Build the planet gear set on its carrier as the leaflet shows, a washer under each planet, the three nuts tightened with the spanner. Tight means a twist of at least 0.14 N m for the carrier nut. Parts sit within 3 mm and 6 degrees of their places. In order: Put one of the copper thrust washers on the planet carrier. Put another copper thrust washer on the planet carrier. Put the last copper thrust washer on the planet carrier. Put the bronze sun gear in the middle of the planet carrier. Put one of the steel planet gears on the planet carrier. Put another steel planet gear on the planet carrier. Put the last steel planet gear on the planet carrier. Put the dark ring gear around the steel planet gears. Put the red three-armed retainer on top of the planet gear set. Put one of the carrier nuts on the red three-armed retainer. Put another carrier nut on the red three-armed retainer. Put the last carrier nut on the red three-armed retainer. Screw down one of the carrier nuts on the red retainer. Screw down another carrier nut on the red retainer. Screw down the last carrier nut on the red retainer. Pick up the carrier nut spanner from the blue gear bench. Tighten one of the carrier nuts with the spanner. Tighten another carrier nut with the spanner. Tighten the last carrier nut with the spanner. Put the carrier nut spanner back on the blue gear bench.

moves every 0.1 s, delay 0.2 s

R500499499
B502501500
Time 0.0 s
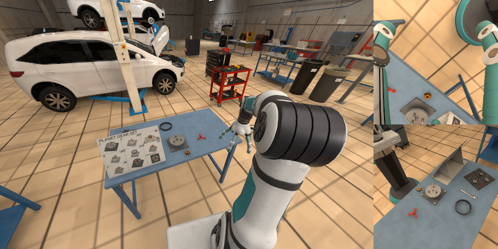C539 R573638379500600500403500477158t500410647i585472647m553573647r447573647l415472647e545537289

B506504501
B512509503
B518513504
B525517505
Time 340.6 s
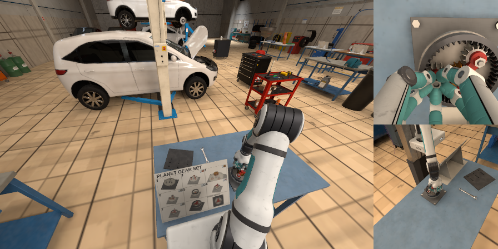C539 R592698376500600500434500425010t500487646i514494646m507512645r492510645l488496646e563556319

R499500498500549500500
R499500498500551500500i497508497m497497498l503500499
R499500498500551500500i498510497r501496498
R498501498500552500500m495498498r501495498l503498499
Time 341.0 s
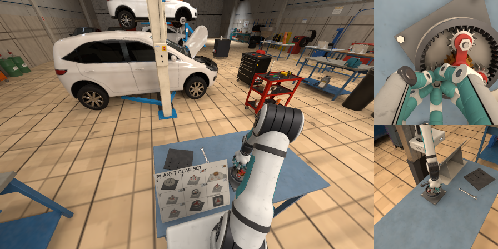C539 R592698377500600500401500483011t500487646i512489646m510511646r493511645l489497645e563556319

R498500497500552501500i498509498m495496497r502496498l503501498
R498501497500552501500m497496497
R498501498500552500500i501506500
R497501498500551500500m499496498
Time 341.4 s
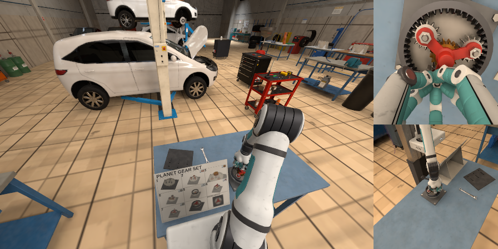C539 R592698377500600500418500557010t500487646i510491645m508512646r493510645l489496645e563556319

R497500498500551500500i498505498
R497500498500552500500i497504498
R497500499501552500500m500497499
R497500499501551500500i496502498r504497498l504502498
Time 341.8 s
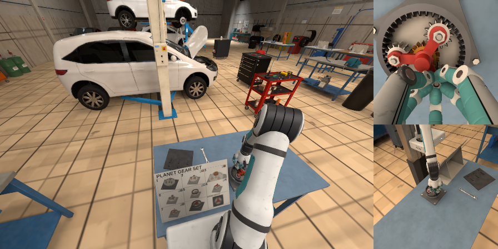C539 R592698377501600499472501596010t500487646i512493645m508512645r493510646l489496645e563556319

R498500499500551501500i497504498r504497497
R498500500500551501500
R498500500500551500500
R498500500500551500500
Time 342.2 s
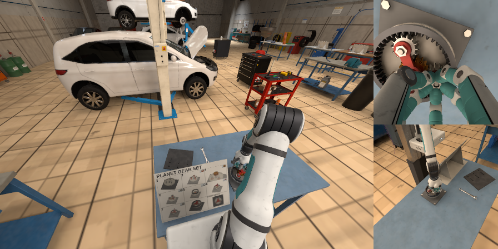C539 R592698376500600499556501583010t500487645i512494645m508512646r493510646l488497645e563556319

R498500500501552500500l504497498
R498501500501552500500m499498499r503497498l504492499
R498502499500552500500t500504498m499500500
R498501499500551500500
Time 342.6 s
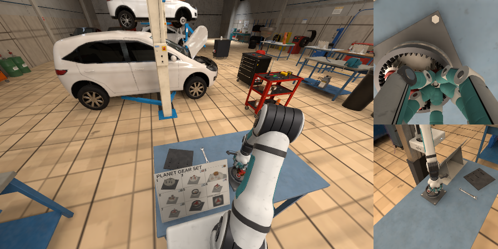C539 R592698376500600500596500529011t500487646i512495645m509510645r494511645l489503644e563556319

R498500499501551500500i496501498m498501500l506494498
R499501499501552500500
R499501499500552500500i496500498m498500499r501494497l506501497
R499501498500551500500i498500499m496497498r498492498l504505498
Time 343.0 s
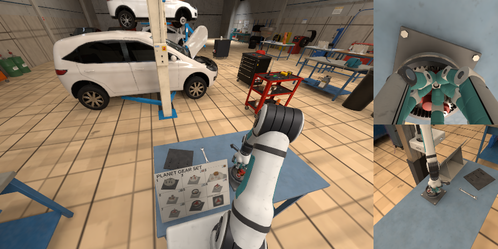C539 R592698376500600500589500454011t500487646i512496645m509511646r495513646l489494646e563556319

R498501498500551500500t500502499i498501498r495492498
R498501498501552500500i498502499r494492498l504505497
R499501498501552500500m498498499
R499501498500546500500
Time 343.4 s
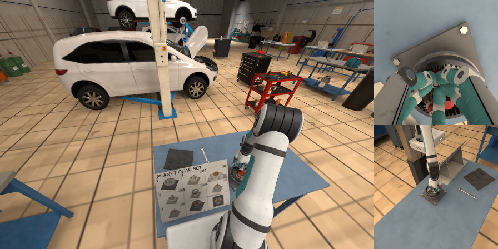C539 R592698376500600499531499405010t500488645i512496645m509511646r496513645l489495646e563556319

R499500498500528500500l504503498
Ri496502498m496499498r504495497l504502498
Ri497502498m495501498l504501498
R498501498m494501499r505497498l504500498
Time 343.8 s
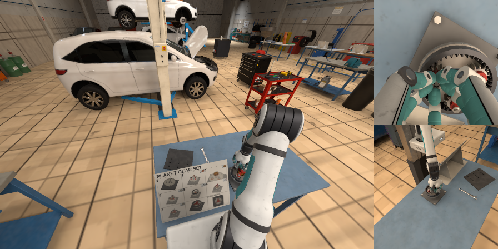C539 R592698376500600500478500403010t500488645i513495645m511509646r490509645l488496645e563556319

R498500498500495500500i498501498m496501499r503498498l503500498
R499497498500476500500t500501500i499500500m499500500r501499500l501500500
R499493498500458501500t500499500i500500501m501500500r499500500l499500500
R500493498500450501500i501500500r499501500
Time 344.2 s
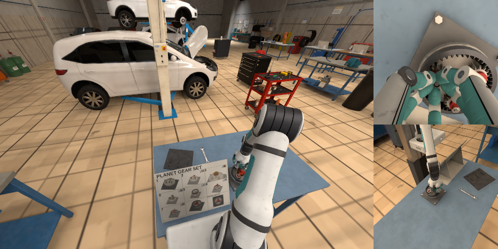C539 R591698376500600500485500401010t500488646i513495645m511509646r491509645l489495645e563556319

R500496498501449500500t500499500m501500500l498500500
R500499499501449500500t500497500i502500500m500502500r499502500l496500500
R500499500500449500500i502500501m499503501r500503501l496500501
R500499499500449500500t500497501i502500501m499503501r500503501
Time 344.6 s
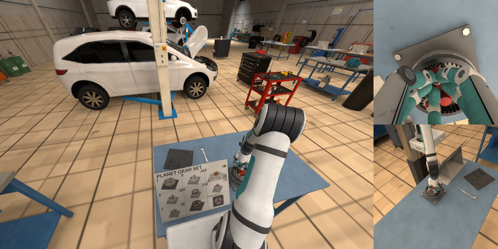C539 R592696376500600500556500417013t500486646i514495645m512510646r490510646l487495646e563555318

R500499499500449500500m499503501
R500499499500449500500l499499500
R500499499500449500500i501500500r500501500
R500499499500449500500
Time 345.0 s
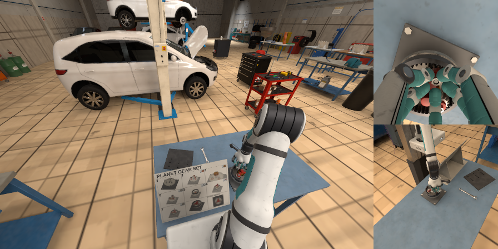C539 R592696376500600500598500481018t500483647i516495646m510513647r490513646l484495646e563555318

R500499499500449500500
R500499499500449500500
R500499498500449500500
R500499498500449500500
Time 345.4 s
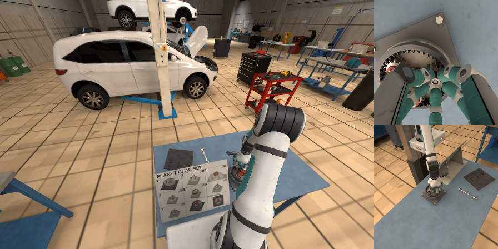C539 R592696376500600500578500563018t500483647i516495646m510514647r490514646l483494646e563555318

R500499499500449500500
R500499500500449500500
R499500499500449500500
R499500499500449500500
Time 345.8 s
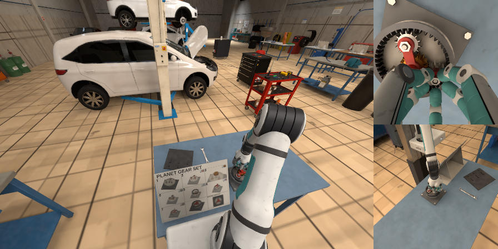C539 R592696377500600500521500598018t500483647i516495646m510514647r490514646l483494646e563555318

R500499499500449500500
R500498499500449500500
R500499498500449500500
R500500499500449500500
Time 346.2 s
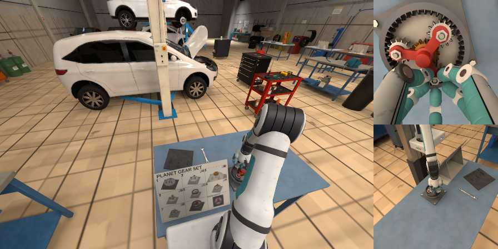C539 R592696377500600500446500584018t500483647i516495646m510514647r490514646l483494646e563555318

R500501499500449500500
R500501499500449500500
R499503499500449500500
R499505499501449500500i501499501
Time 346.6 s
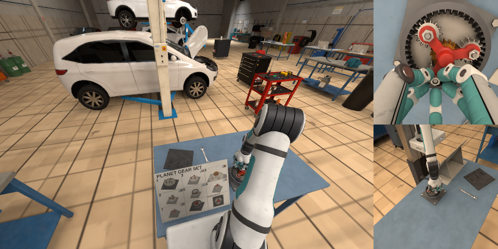C539 R591697376500600500401500513018t500483647i516496646m510514647r490514646l483494646e563555318

R500504498501449500500t500504500m498497500r502498500l503501500
R501503498500449500500t500505500m497496500r503497501l504501501
R500501499500455500500r503496500l504502500
R500501500501475500500t500502498i498499499m499495497r501498498l502501498
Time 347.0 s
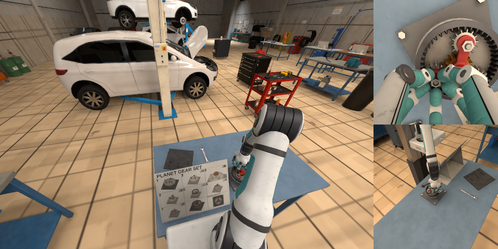C539 R591698376500600500415500447016t500484647i516496646m509513647r491513647l484495646e563556319

R500501499501492500500t500505496i495500497m498492495r502496496l504501496
Rt500505497i495500498m499491495
Rt500506497i495500498m499490496r502497498l503501498
R500500500500507500500t500506498i495500499
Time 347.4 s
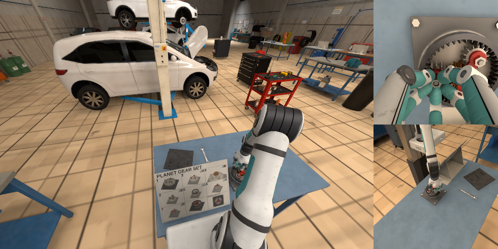C539 R591698376500600500436500423013t500485647i515497645m506515647r493509645l488496645e563556319

R500500500500526500500
R500500499500544500500
R500500498500551500500
R500500498500552500500i496503498m498494497l504501499
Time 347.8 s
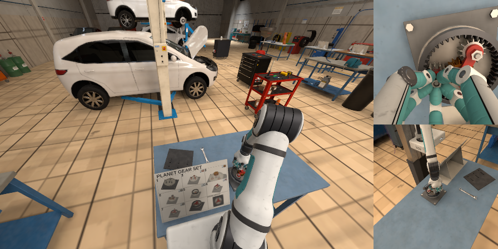C539 R591698376500600500419500442011t500486647i514495645m506513647r493510645l488496644e563556319

R500500498500552500500
R499501498500552500500t500503498i498507498m496496497r502496498l504500499
R498501498501552500500t500504498i500508499m494496497r502495498
R498501498501552500500t500503498r502494497l504499498
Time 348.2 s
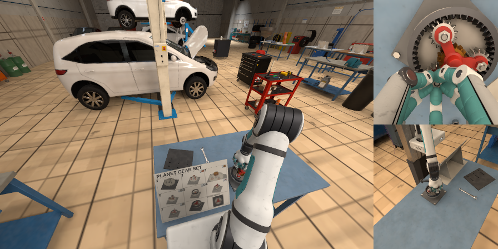C539 R592698377501600500403501525010t500487646i509491644m508511647r493510645l489496645e563556319

R498501498501552501500m495497497
R498501498500552501500m497497498r503496497
R496501497499553501500t500506497i495503497m497493496r502500499l501502499
R494501496499553501500
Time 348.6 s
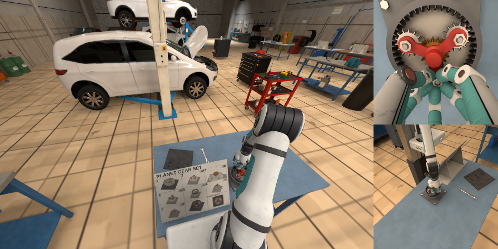C539 R592698377501600501440500580010t500485647i515494646m507513647r493507644l490495644e563556319

R491502495500553501500
R495501498500553500500
R497501499500552500500i497501499r504497498l503502498
R498501500500552500500i498500500m499495498
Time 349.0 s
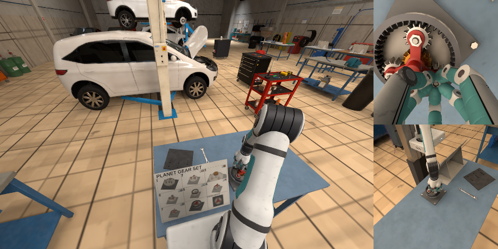C539 R592698377500600500514500599009t500487646i513494645m505512646r492509645l488496645e563556319

R498501500500552500500m498495498r504497498l504501498
R498501500500552500500
R498501499501552500500t500504498i497500499m497496498r504497498l504497499
R498501499501552500500
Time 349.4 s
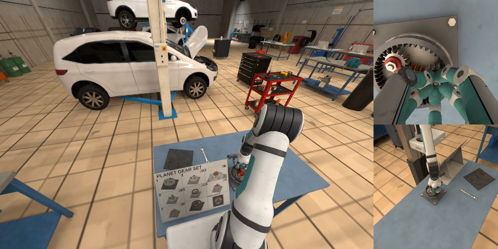C539 R592698377500600499585500553010t500487646i513493646m506511646r492510645l488500644e563556319

R498502499501552501500i498501499m496497497l503493500
R498501500501552501500t500505498l504495499
R499501500500552500500t500504498i496504497r503496497l504498498
R499500500500552500500t500503498m498496498
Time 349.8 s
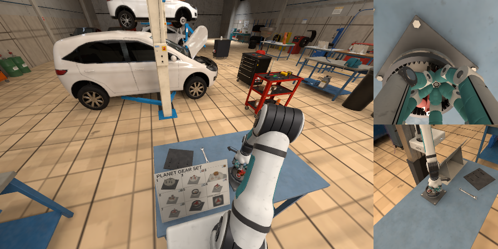C539 R592698376500600500599500488010t500487646i513493646m505512646r492510645l489496645e563556319

R499500499500552500500i497503498r501494497l504500498
R498501499500552500500t500504498i498503499m499494497r497492498
R498502499501552500500m500496498
R499502499501552500500i498501499m499496498l506501497
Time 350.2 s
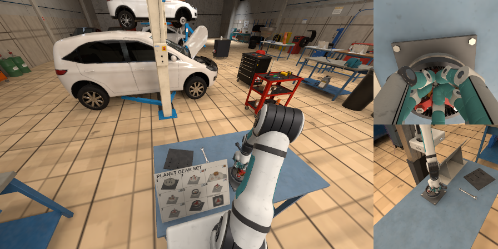C539 R592698376500600499554500416009t500487646i513495645m506511646r496511644l488495645e563556319

R499501499500552500500
R499501500500544500500
R499501499500524500500i496499498m497497498l504501498
R499501499m494500498
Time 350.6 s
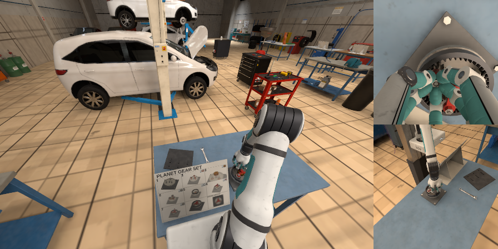C539 R592698376500600500491500400010t500487646i514496646m508510646r493510645l488495645e563556319

hold
Ri498500499m493500498r502494497l505500498
R499500499501493500500t500502499m496500499r501496498l503500499
R499497499501473500500t500501500i499500500m499500500r500499500l501500500
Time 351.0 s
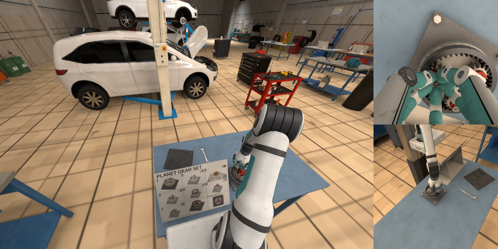C539 R592698376500600500478500402010t500487646i513495646m509509646r493510645l488496645e563556319

R499494499500456500500t500499500i501500500m501500500r500501500l499500500
R499494499500450500500r500501500
R499497499500449500500t500498500i501500500m502500499r499502500l498500500
R500499499500449500500t500497500i502499500m502502500r498502500l497499500
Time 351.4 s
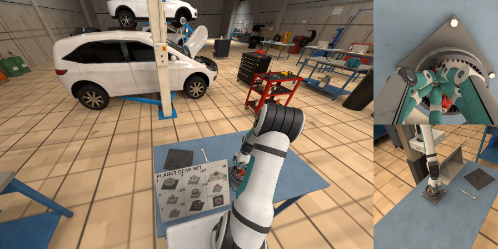C539 R591696376500600500525500403011t500486647i514495646m509511646r493510646l488495645e563555318

R500499499500449501500r498502501
R501499499500449501500i502500501m500503501r498502501l498499501
R500499499500449500500t500499500l498500501
R500499499500449500500
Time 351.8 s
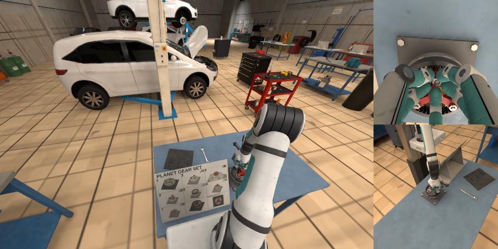C539 R592696376500600500590500457017t500483647i516494646m511512646r491513646l485495646e563555318

R500499499500449500500
R500500498500449500500
R500500498500449500500
R500499499500449500500
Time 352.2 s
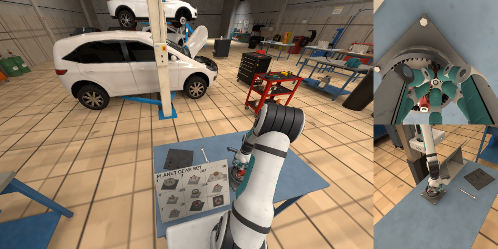C539 R592696376500600499597500523018t500483647i517494647m510513647r490514646l484495646e563555318

R500499499500449501500
R500499498500449501500
R500499498500449500500
R500499499501449500500
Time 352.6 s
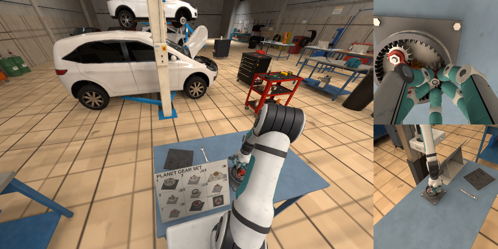C539 R592696376500600499553501585018t500483647i517494647m510513647r490514646l484495646e563555318

R500499499500449500500
R500499499500449500500
R499499500500449500500
R500499499500449500500
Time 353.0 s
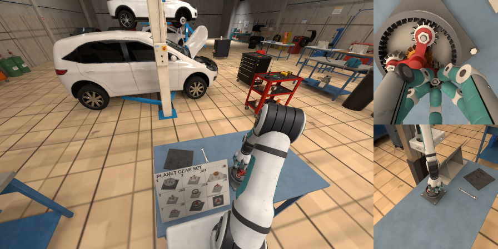C539 R592696376500600500478500598018t500483647i517494647m510513647r490514646l484495646e563555318

R500499499500449500500
R500500499501449500500
R500501499501449500500
R500502498500449500500
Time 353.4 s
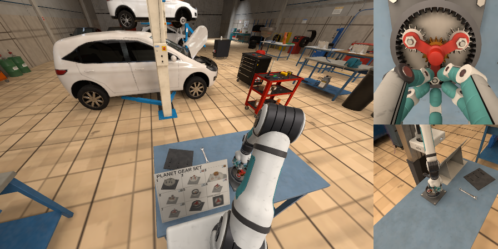C539 R591696377500600500416500554018t500483647i517494647m510513647r490514646l484495646e563555318

R500503498500449500500
R500505498500449500500t500501500i501499501m500499500
R501504498500449500500t500504500i502498501m498497500r502497500l503501500
R500502498500449500500t500505500r503496500l504501500
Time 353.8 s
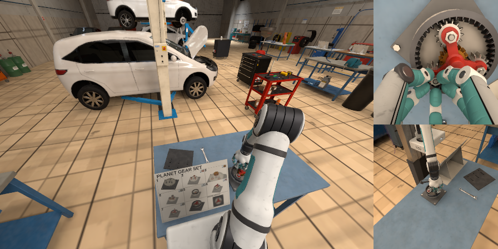C539 R591697376500600500402500480018t500483647i514496645m510513647r490514646l484495646e563556318

R500500499501459500500m500499500
R500500500501479500500t500502498i497499499m499494497r502498498l502501498
Rt500504497i494500498m499491496r502497497l504501497
Rm500490496
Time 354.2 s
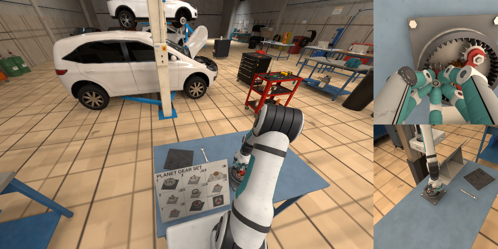C539 R591698376500600500435500424014t500485647i515497646m506516647r492510646l487496646e563556319

Rt500505498i493500498m500489496r503497498
R501500500500510500500m500488496l503502499
R501500500500530500500
R500500499501546500500i494501498
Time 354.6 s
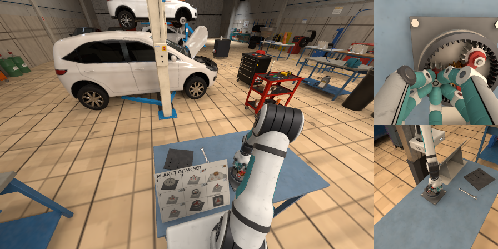C539 R591698376500600500432500427012t500486647i514497646m506516647r493510645l488496645e563556319

R500501499501551500500
R500501499500552500500
R499501499500552500500i495503497m497495497r502495498l504500498
R499501498500553500500i497508497m495497497r501494497l504499498
